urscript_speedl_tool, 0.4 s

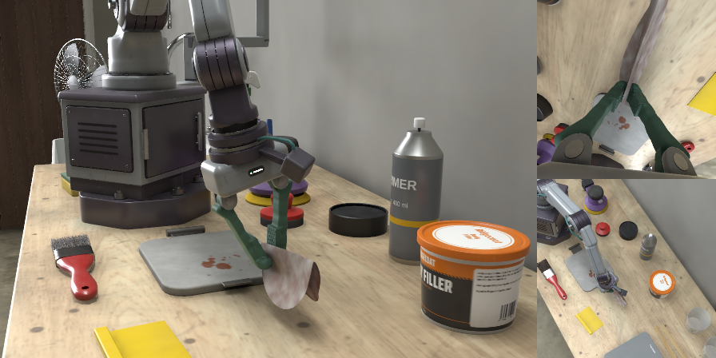R -1 236 666, 22 97 10, -86 24 -45, 2. Camera 299, 0 22 98, 100 0 0

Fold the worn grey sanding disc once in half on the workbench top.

speedl(in_tool([0.000, -0.021, -0.001, 0.54, -0.01, 0.00]), a=5)
rq_move(244)
